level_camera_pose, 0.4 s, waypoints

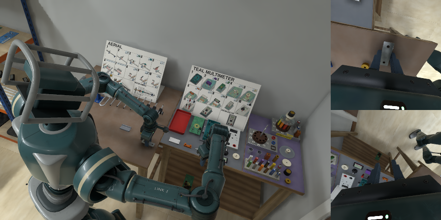R 280 874 561, 0 100 0, -91 0 -41, 32. L 20 1033 766, 0 100 0, -37 0 -93, 25. Base. Camera 1056, 8 71 70, 99 -11 0
R570718390500600500409500459032 L505758442500600500463500407025 B500500500

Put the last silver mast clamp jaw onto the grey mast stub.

L481738460500600500464500407014
